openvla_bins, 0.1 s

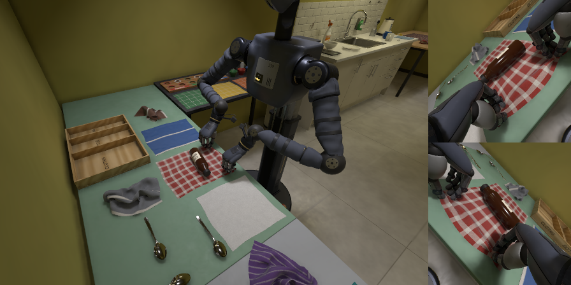R -26 20 1144, -2 79 61, -67 44 -59, 2, tips 14 36 126, 22 52 126, 4 54 126, -13 50 122, -28 57 109. L 74 120 1019, -2 79 61, 95 -17 25, 7, tips 15 -33 125, 21 -56 126, 4 -54 125, -12 -54 122, -28 -58 110. Base. Camera 732, 2 -79 -61

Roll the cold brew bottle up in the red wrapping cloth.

128 128 128 128 128 128 0 128 130 128 128 128 128 128 127 128 128 128 128 128 127 128 128 128 128 128 128 128 0 128 127 128 128 129 128 128 129 128 128 129 128 129 130 128 128 128 128
